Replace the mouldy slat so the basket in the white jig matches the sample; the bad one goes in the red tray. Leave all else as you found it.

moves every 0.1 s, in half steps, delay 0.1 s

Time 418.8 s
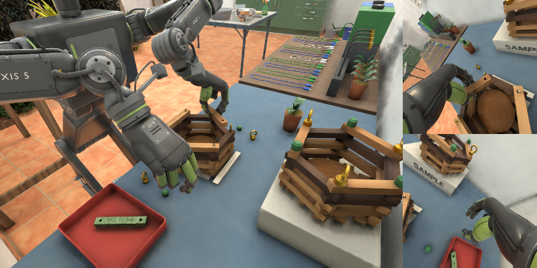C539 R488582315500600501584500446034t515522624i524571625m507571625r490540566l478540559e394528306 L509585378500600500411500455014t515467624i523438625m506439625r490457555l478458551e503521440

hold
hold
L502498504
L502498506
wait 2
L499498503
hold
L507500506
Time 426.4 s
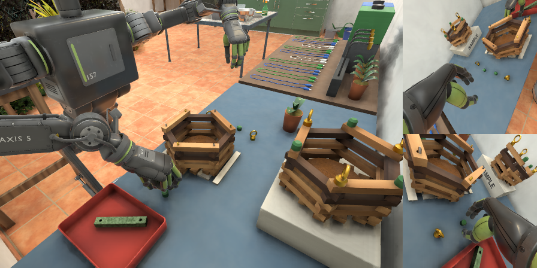C539 R474614335500600500599500513034t515523624i524571625m507571625r490540566l478540559e384544302 L528572445500600499462500593034t514478624i524429625m506429626r490460566l479461559e487544533

R500528500i500495500m500495500
R498514501t500504500i500495500m500495500
Ri500495500m500495500
R497498499t500504500i500495500m500495500
Rt500504500i500495500m500495500
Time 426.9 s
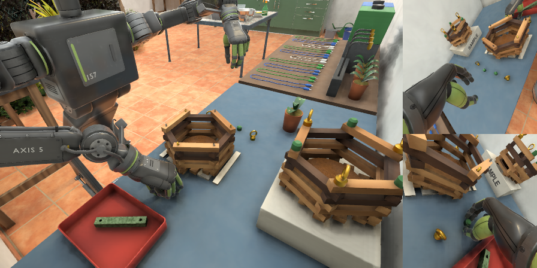C539 R475619335500600500599500513018t515529624i524562625m507563625r490540566l478540559e385546302 L528573445499600499462500593034t514478624i524429625m506429626r490460566l479461559e487544533

Rt500504500i500495500m500495500
Rt500502500i500494500m500495500
Rt500503499i500498499m500499499
Rt500508497i499498498m500498498r500500498l501500499
Rt501512496i499497498m499497497r500500497l501500497
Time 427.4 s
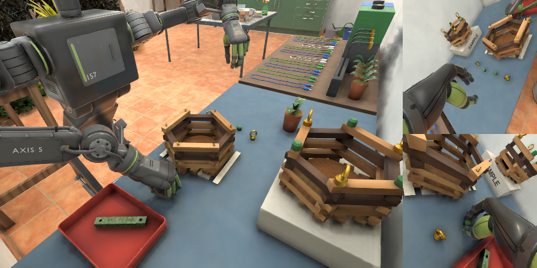C539 R475619334500600500599500513013t515531625i524558626m507559625r490540566l478540559e385546302 L528573445499600499462500593034t514478624i524429625m506429626r490460566l479461559e487544533

Rt501510497m499496498
R498494501i499495499r500500497l501500498
R498478501i499494498r500500497l500500498
R498458501l500500498e491476499
R503436503r500500497l500500498e496466502
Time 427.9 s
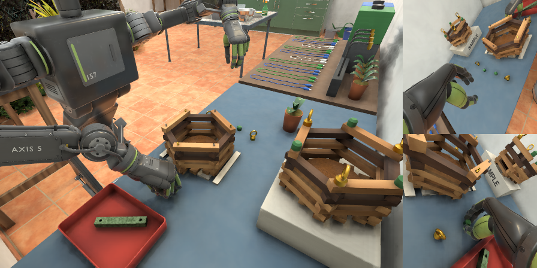C539 R475616334500600500599500512011t515533624i524558625m506559625r490540561l479540555e384543302 L528573445499600500462500593034t514478624i524429625m506429626r490460566l479461559e487544533

R509418507e502462504
R515402509r500501497l500501498e504460505
R522396513e514456507
R543408521e540452514
R565430534r499501499l500501499
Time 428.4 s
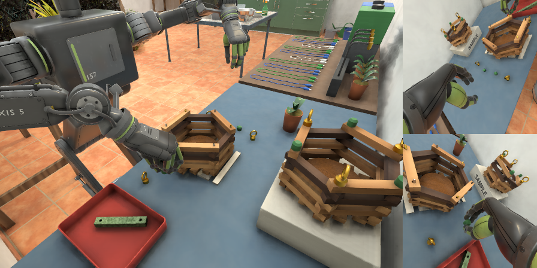C539 R480591337500600500599500512011t515533624i524558625m506558625r490541557l479541552e388532304 L528572445500600499462500593034t514478624i524429625m506429626r490460566l479461559e487544533

R585456545
R594476551
R589488548r500501499
R577492540e579492539
R549504525
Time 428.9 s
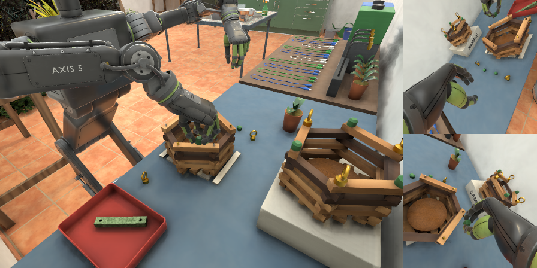C539 R504583350499600500599501513010t515533624i524558625m506558625r490542556l478542552e413527314 L528573445499600500462500593034t514478624i524429625m506429626r490460566l479461559e487544533

R522514513
R505514502
hold
hold
hold
